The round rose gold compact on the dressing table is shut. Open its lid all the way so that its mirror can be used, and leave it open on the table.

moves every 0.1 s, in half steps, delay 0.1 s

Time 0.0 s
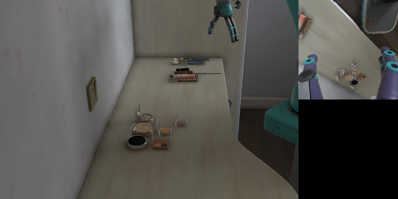C528 R564615608500600500562500422106t500437622i510562623m490562623e603550556

hold
R500506500
R500518500e500518500
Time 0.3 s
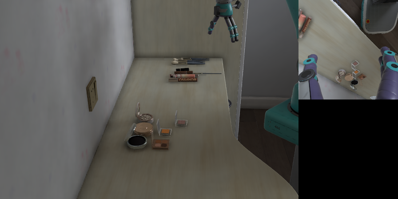C528 R564616608500600500562500422106t500437622i510562623m490562623e603550556

R500534500e500536500
R500546500e500546500
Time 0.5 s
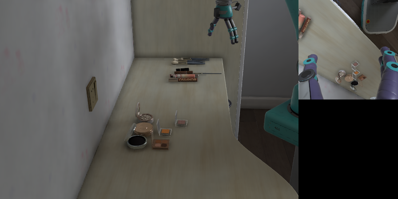C528 R564618608500600500562500422106t500437622i510562623m490562623e603551556

R500554500e499544502
R500550500e500542500
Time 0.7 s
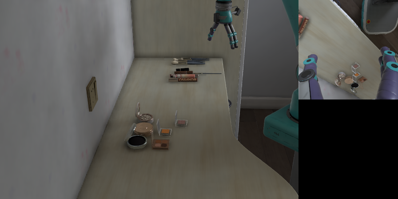C528 R564624608500600500562500422106t500437622i510562623m490562623e603556556

R500544500e500542500
R500540500e500542500
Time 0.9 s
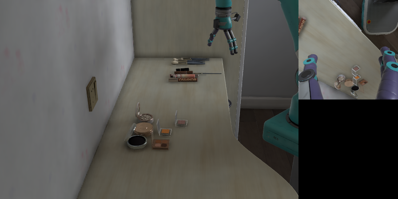C528 R564628608500600500562500422106t500437622i510562623m490562623e603560556

R500538500e500542500
R500526500e501540498
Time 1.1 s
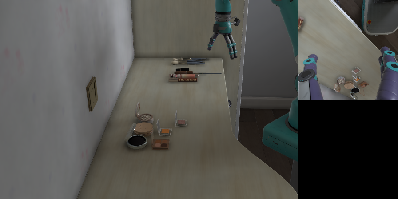C528 R564633608500600500562500422106t500437622i510562623m490562623e603565556

hold
hold
